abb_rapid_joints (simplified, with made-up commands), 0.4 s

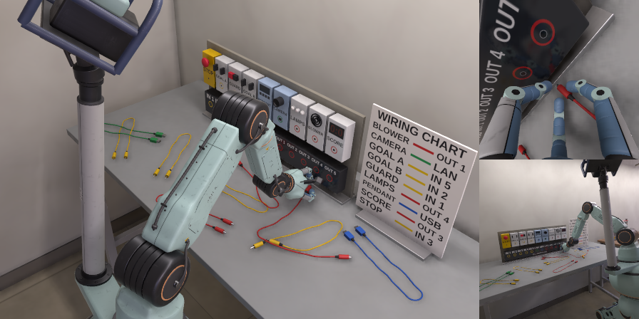R joints -22 40 108 14 -32 169, 605 237 23, 79 22 -58, -56 -16 -82, 27, tips 0 -21 147, 18 11 147, -19 11 147. Torso joints 230. Base. Camera -272 -687 1044, 45 67 -59, 83 -56 -1
MoveAbsJ [-22.1,39.8,107.9,13.9,-32.4,168.7], v10, fine, tool0;
g_MoveTo 26.7;
Set_thumb [0.0,-21.4,146.7];
Set_index [18.4,10.6,146.7];
Set_middle [-18.6,10.7,146.9];
Set_torso [230.0];
Set_base [0.0,0.0,0.0];

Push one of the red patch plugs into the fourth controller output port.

MoveAbsJ [-22.0,40.8,107.2,13.6,-32.6,168.9], v20, fine, tool0;
g_MoveTo 24.2;
Set_thumb [0.0,-20.2,146.7];
Set_index [17.5,10.4,146.1];
Set_middle [-17.7,9.9,146.7];
Set_base [0.0,0.2,0.0];
